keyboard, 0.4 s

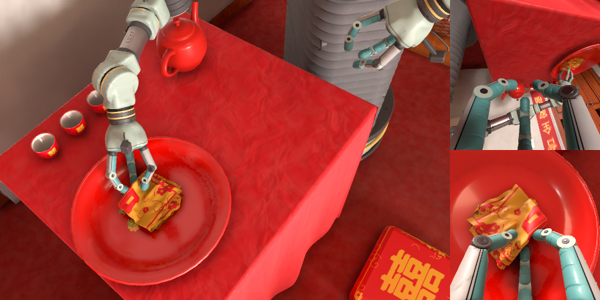R -269 800 445, 4 78 -62, -97 17 15, 30, tips 0 -23 147, 20 12 147, -20 11 147. L 229 597 617, -61 78 13, -6 12 -99, 30, tips 0 23 147, 20 -12 146, -20 -12 147. Camera 831, -6 83 55, 100 7 0

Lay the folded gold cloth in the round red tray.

R> a6 r11 w6 z2 thumb 0 -1 0 middle -1 1 0
